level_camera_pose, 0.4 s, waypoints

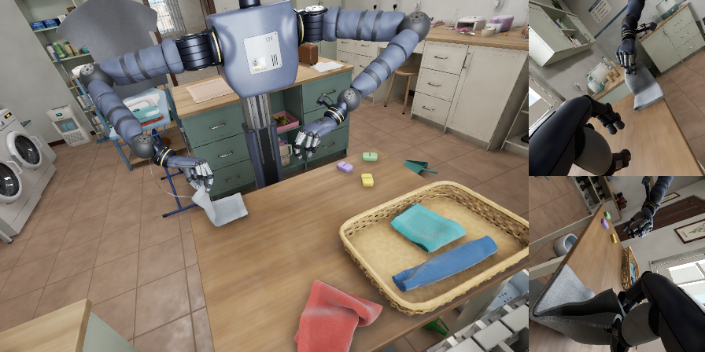R -259 466 603, 30 84 -44, 95 -21 25, 1, tips 16 32 125, 26 47 125, 4 49 125, -10 43 56, -22 42 51. L 63 451 702, -37 91 -21, 78 42 46, 30, tips 15 -25 124, 24 -69 125, 7 -69 125, -10 -40 66, -21 -39 59. Base. Camera 584, -9 59 80, 99 15 0
R435616401530584456595479525001t500500500i500500500m500500500r500500500l500500500 L516613426463591479578542546030t500500500i500500500m500500500r500500500l500500500 B500500500

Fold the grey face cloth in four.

R440619402517586453597494525000t502529488i494489495m501489494 Lm500501500
